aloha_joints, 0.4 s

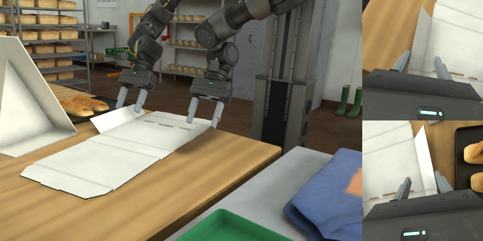R joints 16 39 -45 102 -26 -52 -110, 507 -245 47, 56 13 -82, 19 -98 -3, 61. L joints 62 -10 -117 81 -77 -58 24, 456 1 44, 57 10 -82, 21 -98 3, 62. Torso joints 887. Base. Camera 1137 483 305, -74 -60 -30, -64 77 3
[1.085, -0.169, -2.042, 1.419, -1.351, -1.006, 0.415, 0.56, 0.276, 0.672, -0.777, 1.786, -0.461, -0.909, -1.922, 0.56, 0.887, 0.000, 0.000, 0.000]

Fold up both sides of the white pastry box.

[1.143, -0.090, -1.975, 1.456, -1.145, -0.809, 0.194, 0.40, 0.419, 0.591, -0.716, 1.688, -0.992, -0.865, -1.562, 0.37, 0.886, 0.000, 0.000, 0.000]
